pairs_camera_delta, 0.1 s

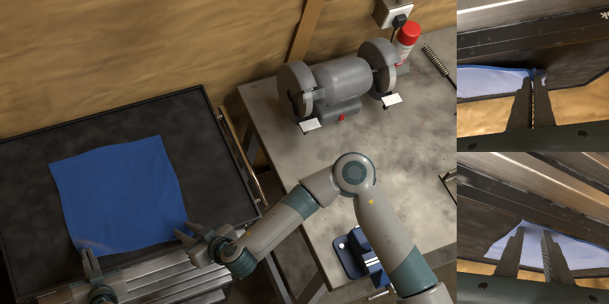R -120 210 1891, -56 -18 81, -74 55 -39, 27. L -359 261 1798, -35 -46 81, -93 25 -26, 3. Camera 2753, 12 -46 -88

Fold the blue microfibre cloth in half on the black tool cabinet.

R: position x=-5 y=+6 z=+1 rotation rx=+0.1 ry=+0.0 rz=+0.0 grip=-10 | L: position x=+0 y=+0 z=+0 grip=-3
